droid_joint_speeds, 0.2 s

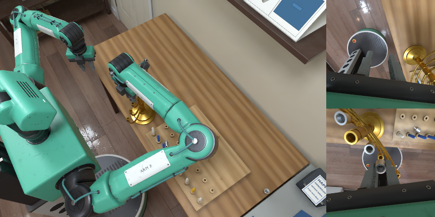R joints 113 17 -88 114 -66 89 -93, 399 27 297, 1 0 -100, 19 -98 0, 22. L joints 106 72 -76 142 117 -104 130, 326 290 282, 0 0 -100, 83 -56 0, 34. Torso joints 629. Base. Camera 226 -487 1146, 26 40 -88, 81 -58 -3

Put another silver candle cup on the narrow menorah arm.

[-0.12, 0.00, -0.09, 0.11, -0.16, -0.11, 0.07, 0.89, 0.00, 0.00, 0.00, 0.00, 0.00, 0.00, 0.00, 0.69, 0.000, 0.000, 0.000, 0.00]
